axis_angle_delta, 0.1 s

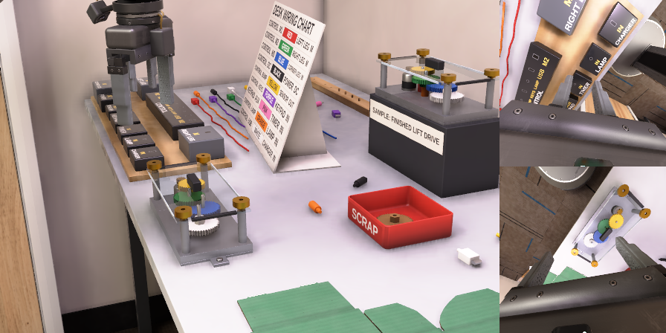R 379 -255 1022, 0 0 -100, 64 77 0, 110. L 434 192 953, 0 0 -100, -94 -33 0, 35. Base. Camera 251 -1207 1272, 27 90 -35, 95 -30 -3

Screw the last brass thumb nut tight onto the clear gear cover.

right position: -0.3 1.1 1.1; rotation: 0.00 0.00 1.00 3.0
left position: 0.0 0.0 0.0
base: 0.0 0.0 0.0
